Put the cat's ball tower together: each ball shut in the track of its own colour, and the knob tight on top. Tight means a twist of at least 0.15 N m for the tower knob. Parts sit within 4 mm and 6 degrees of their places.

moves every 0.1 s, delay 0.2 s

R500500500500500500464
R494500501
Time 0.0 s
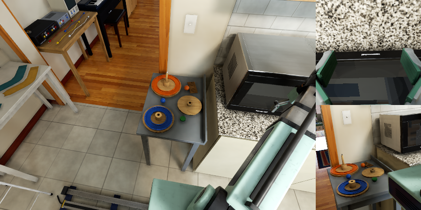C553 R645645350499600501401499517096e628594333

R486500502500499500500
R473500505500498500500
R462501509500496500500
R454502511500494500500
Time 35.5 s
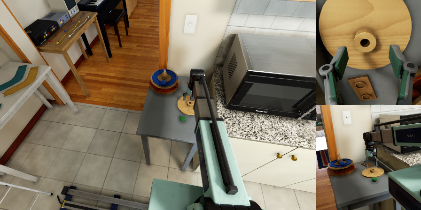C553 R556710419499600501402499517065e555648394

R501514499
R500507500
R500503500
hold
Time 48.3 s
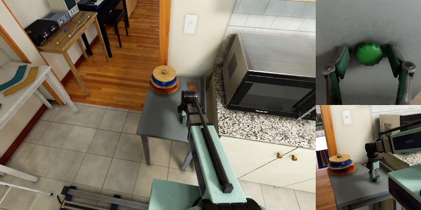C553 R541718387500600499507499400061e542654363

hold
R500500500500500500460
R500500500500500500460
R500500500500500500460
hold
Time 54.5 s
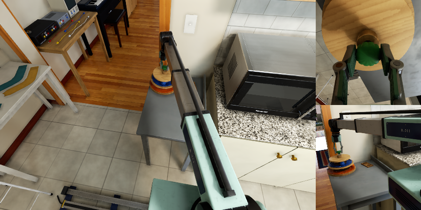C553 R513680473501600500590499456038e516623448

R500503501
R500503501
R500503501
R500503501
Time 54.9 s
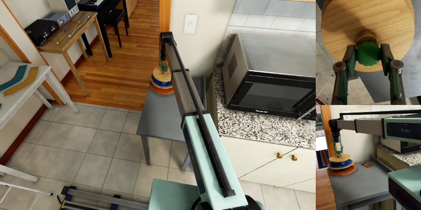C553 R513681473501600500590499456038e516624449

R500503501
R500501501500500500500
hold
hold
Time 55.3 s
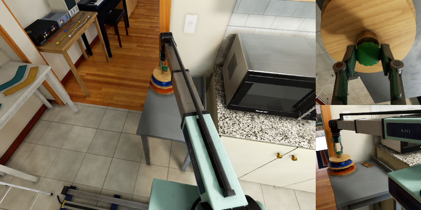C553 R513682473501600499590499456038e516624449

R500501501
R500501500
R500502500
R500502500
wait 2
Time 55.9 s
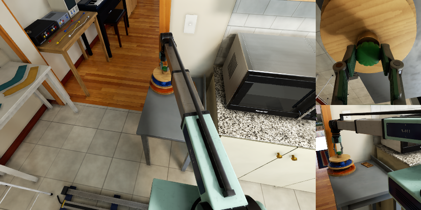C553 R513682473501600499590499456038e516625449

R500502500500504500500
R500502500500509500500
R500502500500515500500
R500502501500519500500
R500502501500522500500
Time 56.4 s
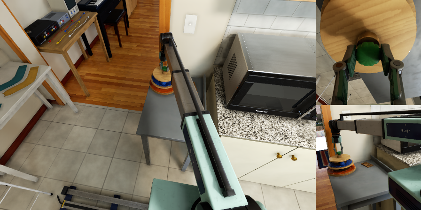C553 R513682473501600499587499450038e516625449

R500502501500522500500
R500502501500522500500
R500502501500522500500
R500502501500523500500
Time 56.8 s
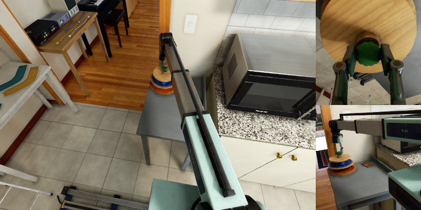C553 R513682474500600499571499430038e516625449

R500502501500523500500
R500502501500523500500
R500502501500523500500
R500502501500523500500
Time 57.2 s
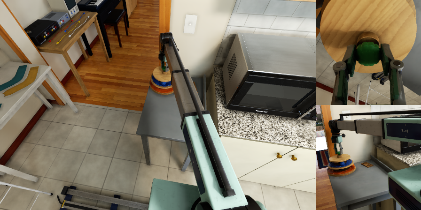C553 R513682474500600499546499411038e516625449

R500502501500522500500
R500502500500522500500
R500502500500522500500
R500501500500523500500
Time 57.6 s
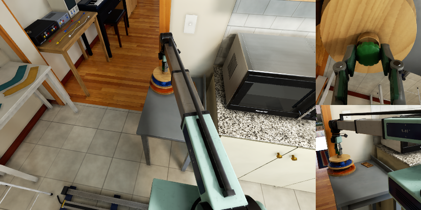C553 R512682474500600499521499402038e516625449

R500501500500523500500
R500501500500523500500
R500501501500522500500
R500502501500522500500
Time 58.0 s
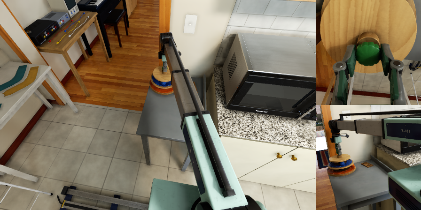C553 R512682473500600499496499400038e516625449

R500502501500522500500
R500502501500523500500
R500502501500522500500
R500502501500522500500
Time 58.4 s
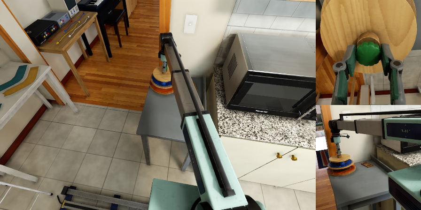C553 R512682474499600499469499405038e516625449

R500502501500522500500
R500501501500523500500
R500501501500522500500
R500501501500522500500
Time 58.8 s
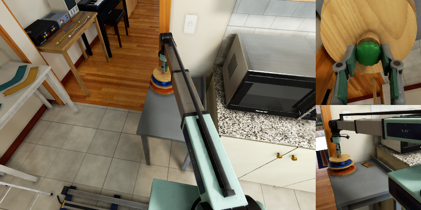C553 R512682474499600499445499417038e516625449

R500501501500522500500
R500501501500522500500
R500501501500522500500
R500501501500522500500
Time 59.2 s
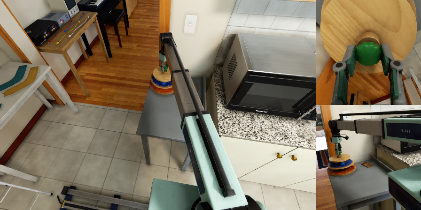C553 R512682474499600500424499435038e516625449

R500501501500522500500
R500501501500522500500
R500501501500522500500
R500500501500522500500
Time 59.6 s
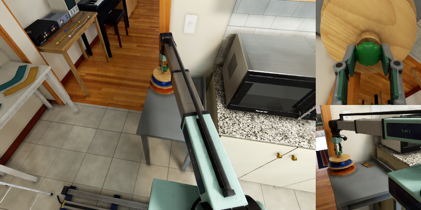C553 R512682474499600500409499458038e516625449

R500500501500522500500
R500500501500518500500
R500500501500514500500
hold
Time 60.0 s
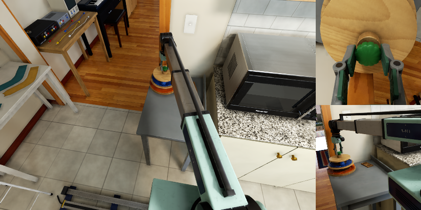C553 R512682474499600500401499484038e516625449

hold
hold
hold
R500500500500504500500
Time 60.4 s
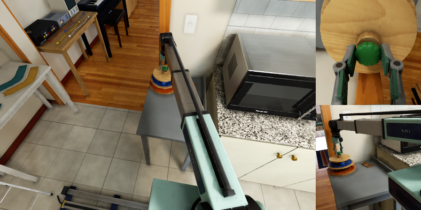C553 R512682474499600500400499493038e516625449

R500500500500509500500
R499500500500515500500
R499500500500519500500
R500500500500521500500
R500500500500521500500
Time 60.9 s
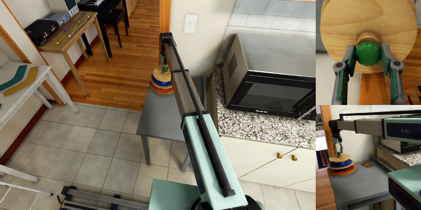C553 R512682474499600500400499506038e516625449

R500500500500522500500
R500500500500522500500
R500500500500522500500
R500500500500522500500
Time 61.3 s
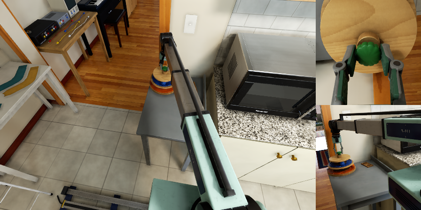C553 R512682474499600500405499532038e516625449

R500500501500522500500
R500500501500522500500
R500500501500522500500
R500500501500522500500
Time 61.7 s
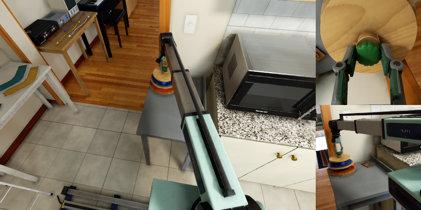C553 R513682474500600501420499560038e516625449

R500500500500522500500
R501500501500522500500
R500500501500522500500
R500500501500522500500
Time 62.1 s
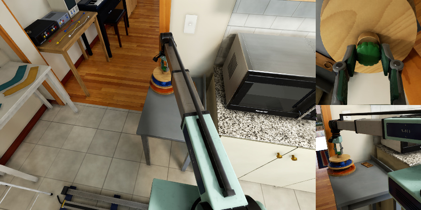C553 R513682474500600501436499577038e516625449

R500500501500522500500
R500500501500522500500
R501500500500522500500
R501500500500521500500
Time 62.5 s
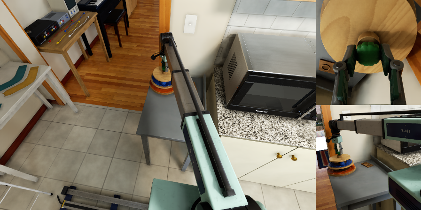C553 R513682474500600501460499592038e516625449

R500500500500521500500
R500500500500522500500
R500500500500522500500
R501501501500522500500
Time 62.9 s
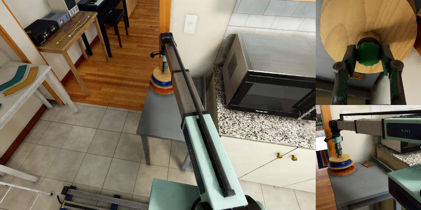C553 R513682474500600501486499599038e516625449

R501501501500522500500
R501501501500522500500
R501501501500522500500
R501501500500522500500
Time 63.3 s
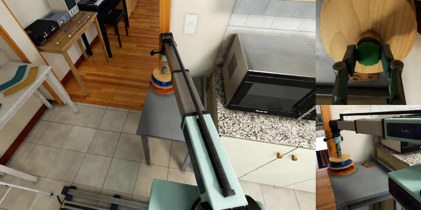C553 R513682474500600501513499599038e516625449

R501501500500522500500
R501501500500522500500
R501501500500522500500
R501501500500522500500
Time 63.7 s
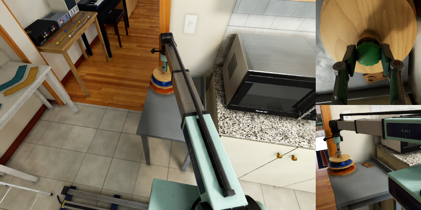C553 R513683474500600501540499592038e517625449

R500501500500522500500
R500501500500522500500
R500501500500522500500
R500501500500521500500
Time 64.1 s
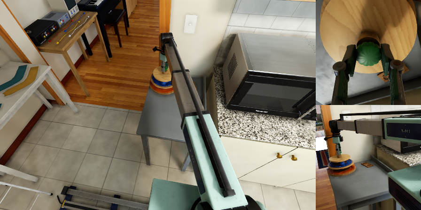C553 R513683474501600500563499577038e516625449

R501501500500518500500
R501501500500513500500
R501501500500507500500
hold
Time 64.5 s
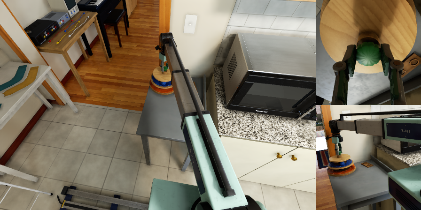C553 R513683474501600500580499559038e516625449

hold
hold
R500501500500500500517
hold
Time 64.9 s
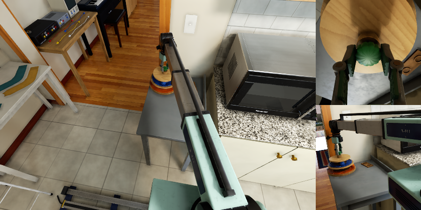C553 R513683473501600500583499556038e517625449

hold
R500500500
hold
hold
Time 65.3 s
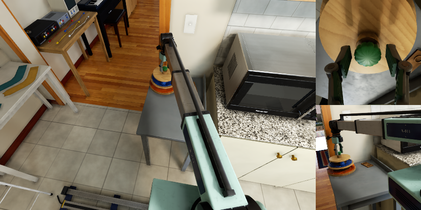C553 R513683473501600500583499556055e516625449

R500500500500489500500
R499500500500476500500
R499499499500460500500
R499499499500449500500
R500499499500443500500
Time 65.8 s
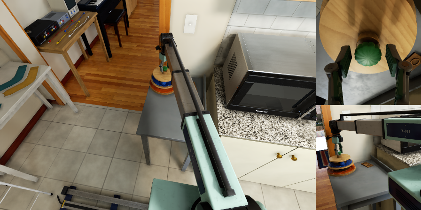C553 R513683473501600500572499570055e516625449

R500500500500440500500
R500501500500440500500
R500501500500440500500
R500501500500440500500
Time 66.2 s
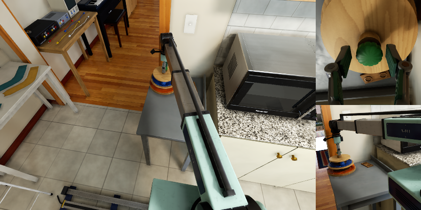C553 R513683473500600501510499600055e516625448

R500500500500439500500
R500500500500439500500
R500500500500440500500
R500500500500440500500
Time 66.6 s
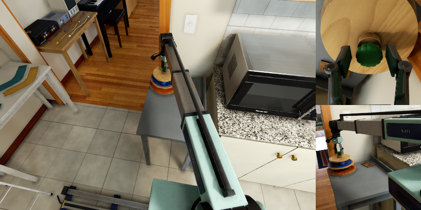C553 R513683473500600501439499579055e516625448

R500499500500440500500
R500499500500440500500
R500500501500440500500
R500501501500440500500
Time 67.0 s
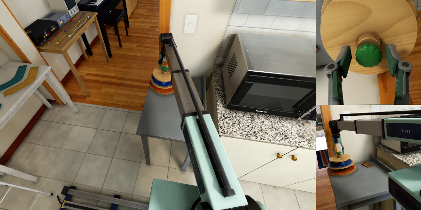C553 R513683473499600500401499517055e516625448

R500501501500439500500
R500500500500439500500
R500500500500440500500
R500499500500440500500
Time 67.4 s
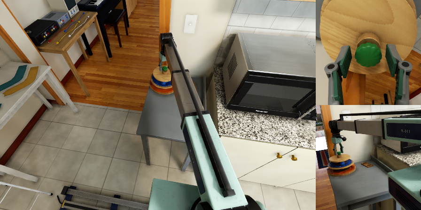C553 R513683473499600500416499445055e516625449

R500499500500440500500
R500499500500440500500
R500500500500440500500
R500501500500440500500
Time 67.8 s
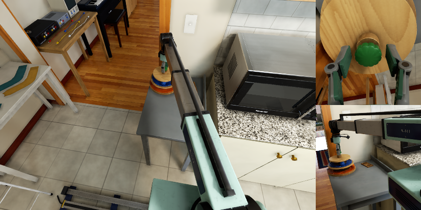C553 R513683473499600499476499403055e516625449

R500501500500439500500
R500500500500439500500
R500499500500442500500
R500500500500451500500
